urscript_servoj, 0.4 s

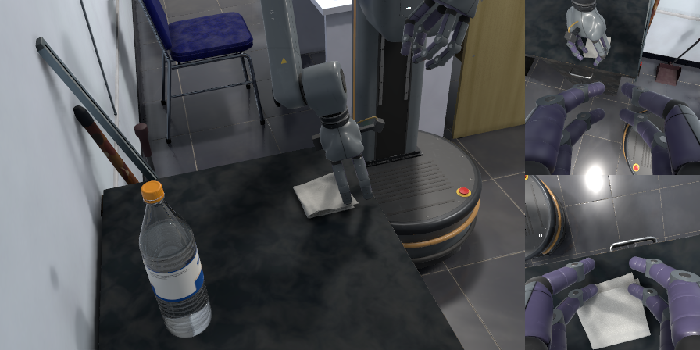R joints -29 146 -14 102 -14 43 170, 582 -370 24, 6 21 -98, 99 -16 3, 49, tips 22 -34 176, 22 34 176, -22 33 175, -22 -33 175. L joints 98 32 -79 110 -80 66 -88, 446 -173 240, 12 -57 -81, -98 -20 0, 23, tips 22 21 176, 22 -21 176, -22 -21 176, -22 21 176. Torso joints 428. Camera 1479 -692 817, -78 11 -62, 21 97 -10
servoj([-0.4979, 2.5464, -0.2380, 1.7850, -0.2429, 0.7485, 2.9677]) # right
rq_move(172) # right
set_thumb([0.022, -0.034, 0.176]) # right
set_index([0.022, 0.034, 0.176]) # right
set_middle([-0.022, 0.033, 0.175]) # right
set_ring([-0.022, -0.033, 0.175]) # right
servoj([1.7105, 0.5534, -1.3865, 1.9267, -1.3902, 1.1504, -1.5358]) # left
rq_move(217) # left
set_thumb([0.022, 0.021, 0.176]) # left
set_index([0.022, -0.021, 0.176]) # left
set_middle([-0.022, -0.021, 0.176]) # left
set_ring([-0.022, 0.021, 0.176]) # left
set_torso([0.428])

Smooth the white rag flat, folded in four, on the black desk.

servoj([-0.5140, 2.5159, -0.2079, 1.7598, -0.2833, 0.7753, 2.9632]) # right
rq_move(168) # right
set_thumb([0.022, -0.035, 0.176]) # right
set_index([0.022, 0.036, 0.176]) # right
set_middle([-0.022, 0.039, 0.176]) # right
set_ring([-0.022, -0.038, 0.176]) # right
servoj([1.7094, 0.5530, -1.3872, 1.9260, -1.3909, 1.1491, -1.5365]) # left
